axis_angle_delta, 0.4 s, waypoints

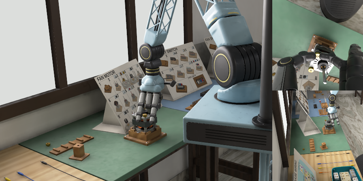R 487 -289 919, 1 -1 -100, -4 100 -1, 8, tips 0 -17 156, 30 109 169, 0 14 158, -30 110 169. Base. Camera -184 1257 1524, 42 -86 -29, -90 -42 -6

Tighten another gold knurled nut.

position: 0.0 0.0 -0.1; rotation: 0.47 -0.06 0.88 0.2; gripper: 1.5; thumb: 0.0 -0.4 0.2; index: 0.0 0.8 -0.7; middle: 0.0 0.4 0.1; ring: 0.0 0.9 -0.6
base: 0.0 0.0 0.0
